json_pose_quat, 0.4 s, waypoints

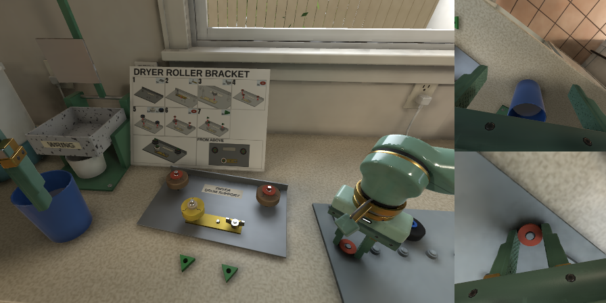R 318 -334 926, 0 0 -100, 88 48 0, 31. L 417 201 1125, 0 0 -100, 0 100 0, 110. Base. Head -18 36. Camera 173 -27 1330, 77 -25 -59, -31 -95 0
{"right": {"position": [0.318, -0.334, 0.926], "rotation": [0.001, -0.511, -0.860, 0.001], "gripper": 0.031}, "left": {"position": [0.417, 0.201, 1.125], "rotation": [0.000, 0.000, -1.000, 0.000], "gripper": 0.110}, "base": [0.000, 0.000, 0.000], "head": [-0.315, 0.629]}

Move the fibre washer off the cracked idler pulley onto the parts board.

{"right": {"position": [0.319, -0.335, 0.926], "gripper": 0.043}}
